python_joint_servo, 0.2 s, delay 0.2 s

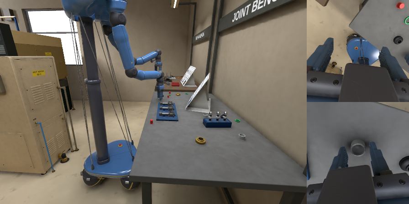R joints -16 8 80 0 -88 -160, 468 -104 30, 0 0 -100, 7 100 0, 46. L joints 0 30 83 0 -114 0, 601 214 232, 0 0 -100, 0 -100 0, 94. Torso joints 842. Base. Camera -152 -1298 424, 40 86 -31, 91 -42 0
right.servo_j([-0.282, 0.139, 1.398, -0.004, -1.534, -2.787])
right.gripper.move(0.046)
left.servo_j([-0.004, 0.530, 1.454, 0.000, -1.985, 0.004])
left.gripper.move(0.094)
torso.move(0.842)
base.move(0.000, 0.000, 0.000)

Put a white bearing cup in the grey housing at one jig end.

right.servo_j([-0.281, 0.141, 1.383, -0.004, -1.523, -2.788])
right.gripper.move(0.006)
